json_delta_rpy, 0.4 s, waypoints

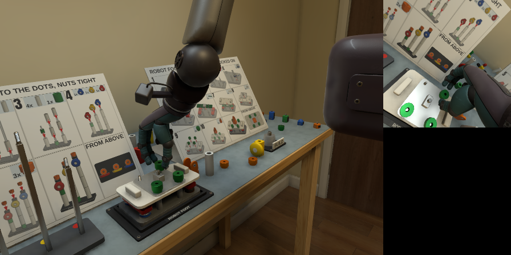R 495 111 83, -1 3 -100, 100 9 -1, 29, tips 15 25 124, 24 69 125, 7 69 125, -10 40 66, -21 40 59. Base. Camera 51 398 329, 71 -63 -31, -68 -74 -6

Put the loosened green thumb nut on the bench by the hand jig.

{"arm": {"position": {"x": -1.7, "y": -3.0, "z": -5.0}, "rotation": {"roll": -1.7, "pitch": -0.5, "yaw": -35.6}, "grip": 0.31, "thumb": {"thumb_x": 0.2, "thumb_y": -0.4, "thumb_z": 0.1}, "index": {"index_x": 0.1, "index_y": 0.3, "index_z": 0.0}, "middle": {"middle_x": 0.0, "middle_y": 0.8, "middle_z": 0.1}, "ring": {"ring_x": -0.1, "ring_y": 0.2, "ring_z": -0.4}, "little": {"little_x": -0.3, "little_y": 0.2, "little_z": -0.9}}, "base": {"forward": 0.0, "left": -0.2, "turn_left": 0.0}}
